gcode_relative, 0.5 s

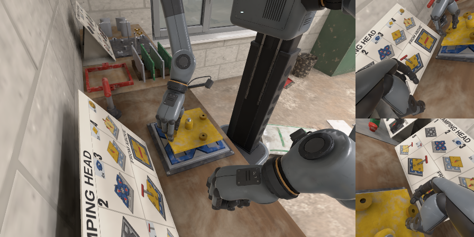R 613 60 864, 0 0 -100, 92 38 0, 18, tips 16 22 124, 26 69 125, 6 44 68, -13 41 60. L 686 327 915, 0 0 -100, -57 82 0, 24, tips 17 -19 124, 26 -74 125, 6 -44 75, -13 -41 66. Camera 907 402 1324, -51 -55 -66, -75 66 2

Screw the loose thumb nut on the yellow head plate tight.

T1 G91 G1 X1.9 Y4.1 Z-0.4 A-0.2 B-0.2 C52.4 S18.2
T1 M100 (index) 0.1 1.0 0.0
T1 M100 (middle) 0.0 -1.4 4.4
T1 M100 (ring) 0.3 -0.1 3.0
T2 G91 G1 X0.0 Y0.0 Z0.0 A0.0 B0.0 C0.0 S24.0
